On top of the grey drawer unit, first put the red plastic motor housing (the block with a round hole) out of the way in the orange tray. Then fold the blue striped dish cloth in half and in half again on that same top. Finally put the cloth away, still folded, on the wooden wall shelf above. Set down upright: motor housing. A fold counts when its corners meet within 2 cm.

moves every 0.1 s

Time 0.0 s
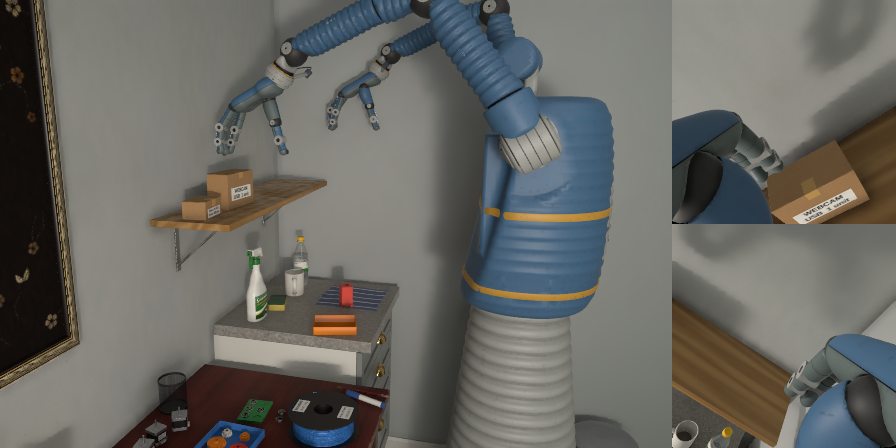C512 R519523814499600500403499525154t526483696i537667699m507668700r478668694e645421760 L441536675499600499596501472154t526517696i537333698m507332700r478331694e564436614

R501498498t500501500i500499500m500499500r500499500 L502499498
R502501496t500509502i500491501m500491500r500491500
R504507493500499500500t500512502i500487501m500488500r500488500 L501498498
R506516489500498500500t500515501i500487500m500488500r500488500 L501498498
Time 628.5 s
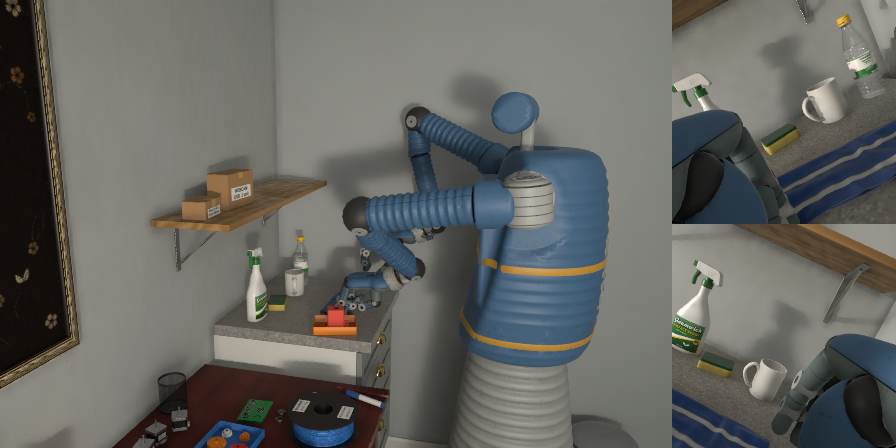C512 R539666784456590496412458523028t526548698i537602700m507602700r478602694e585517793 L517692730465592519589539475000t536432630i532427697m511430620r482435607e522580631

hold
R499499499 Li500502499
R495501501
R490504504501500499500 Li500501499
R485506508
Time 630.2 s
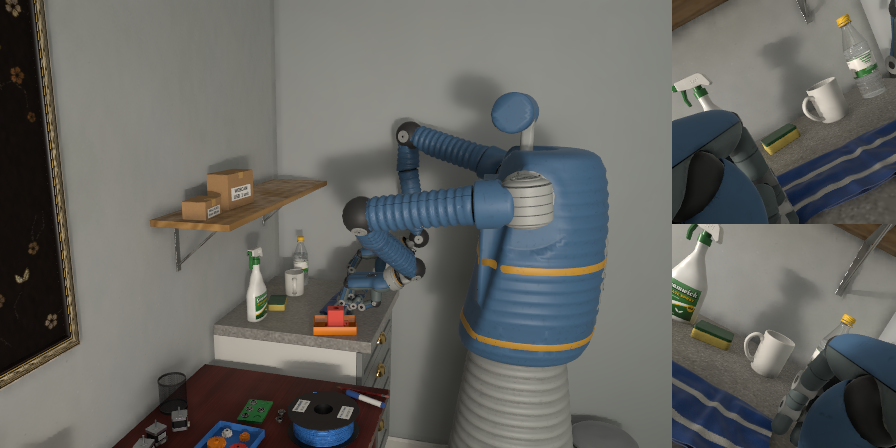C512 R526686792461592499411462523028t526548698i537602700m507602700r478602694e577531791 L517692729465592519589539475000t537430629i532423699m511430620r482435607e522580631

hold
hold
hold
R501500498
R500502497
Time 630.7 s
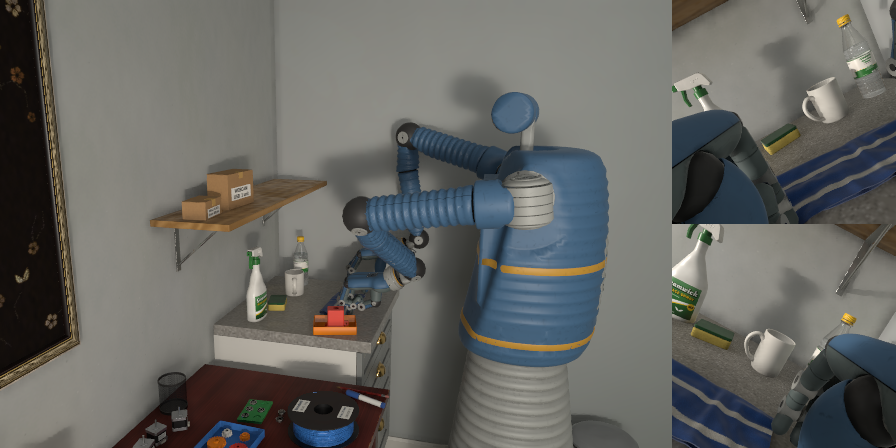C512 R526686791460592499411462523028t526548698i537602700m507602700r478602694e576532791 L517692729465592519589539475000t537430629i531422699m511430620r482435607e522580631

R500504497 Li500501500
R500504498
R501504499 Li500501499
R501503499
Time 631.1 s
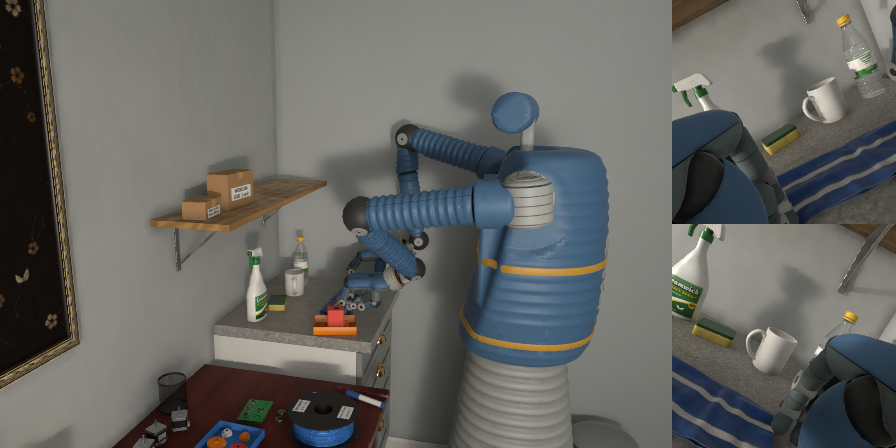C512 R526688791460592499411462523026t527550697i537602700m507602700r478602694e576533791 L517692729465592519589539475000t537430629i532423698m511430620r482435607e522580631

R501501499
R501499499 Li500502499
Rt499496502 Li500504499
Li501506498
R501499498t499496501 L501499499i501508497
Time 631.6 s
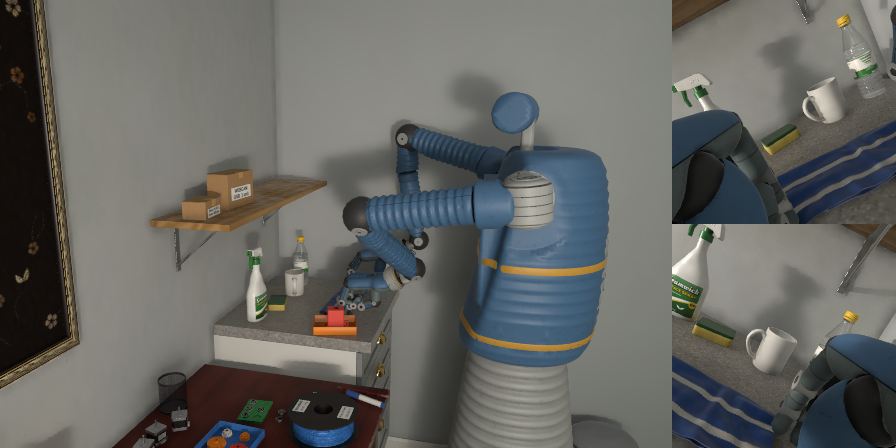C512 R526687791461592499411462523025t527550698i537602700m507602700r478602694e576533791 L517692730465592519588539475000t537430629i532426697m511430620r482435607e522580631

Rt499495501 Li501507497
Li501506497
R501499499t499495501 Li501505498
hold
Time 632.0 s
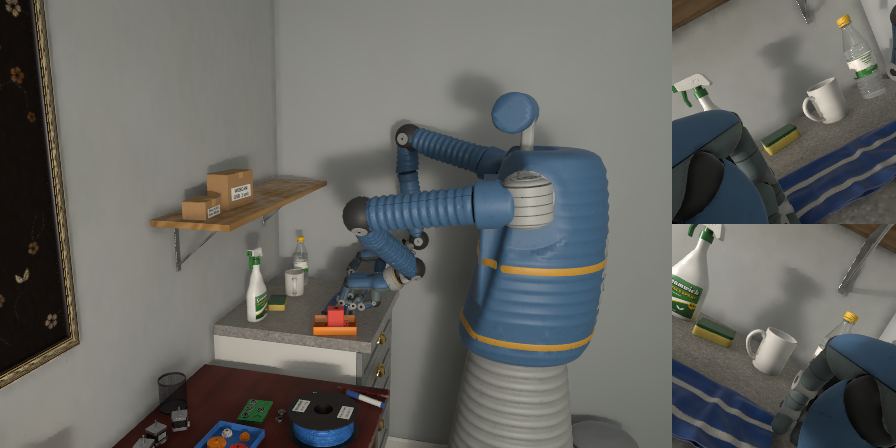C512 R526687791460592499411462523026t526550698i537602700m507602700r478602694e576533791 L517692730465592519588539475000t537430629i533432694m511430620r482435607e522580631

Rt499494501 Li500503499
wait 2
R502500498
R501500497
R501499496
R501499495t500495500
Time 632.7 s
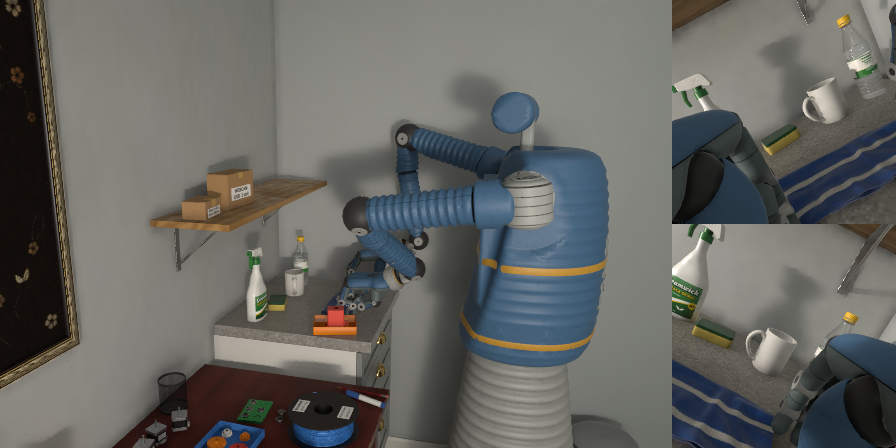C512 R525687791460592499411462524027t526548698i537602700m507602700r478602694e576533791 L517692730465592519588539475000t537430629i533433694m511430620r482435607e522580631

R501499495
hold
R500499496
R500499496t501498501
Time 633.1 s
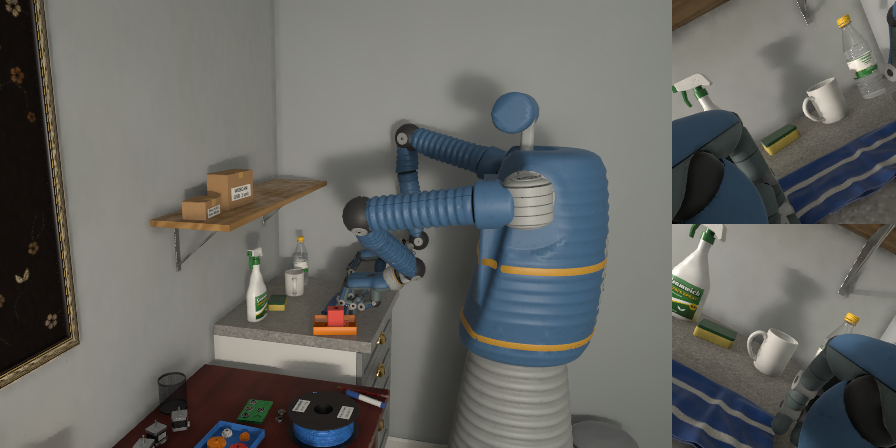C512 R525687790460592499411462523030t526546698i537602700m507602700r478602694e576533790 L517692730465592519588539475000t537430629i533433694m511430620r482435607e522580631

R500499495
R501499495t501499501 Li500502499
R501499495
R501499496t501499500
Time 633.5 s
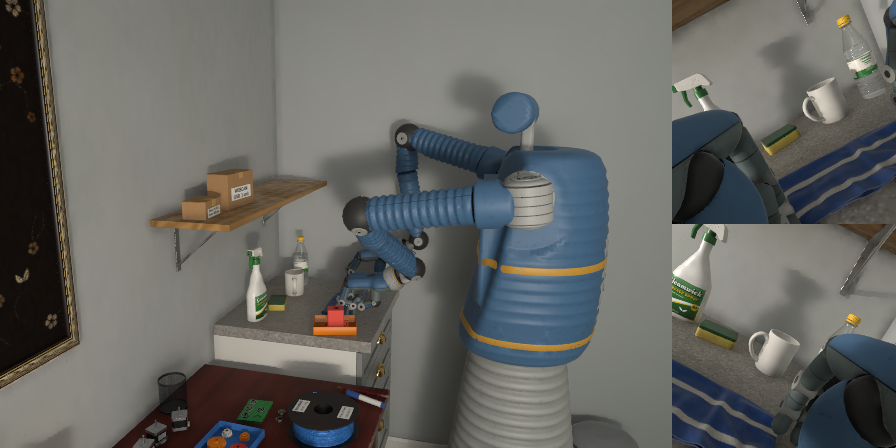C512 R525687789461592499411462523029t526547698i537602700m507602700r478602694e575533790 L517692730465592519588539475000t537430629i533433694m511430620r482435607e522580631

Rt501499500
hold
R501499498t500499500
Rt500500501
hold
R500499499
R500499500t500499500 L501497499
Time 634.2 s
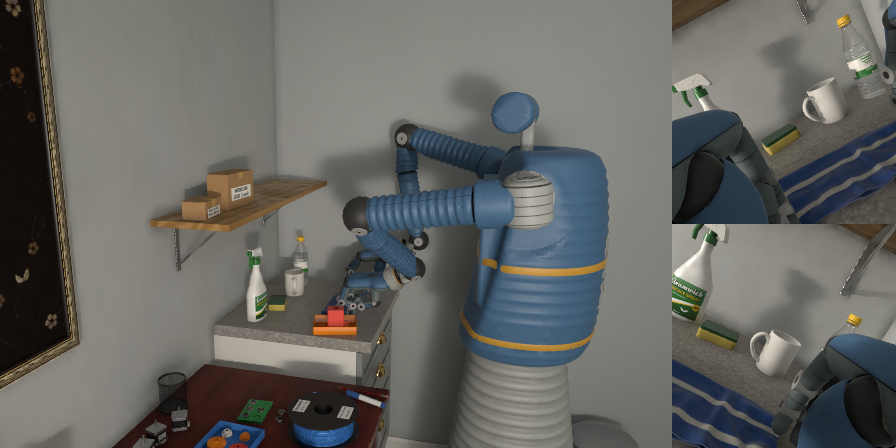C512 R525687788461592499411462523028t527548699i537602700m507602700r478602694e575533789 L517692730465592519588539475000t537430629i533433694m511430620r482435607e522580631

R500499501 L501493499
R501499502t500499499 L501488499
R502499503 L501483498i499496502
R502498503 L503479497i498491504
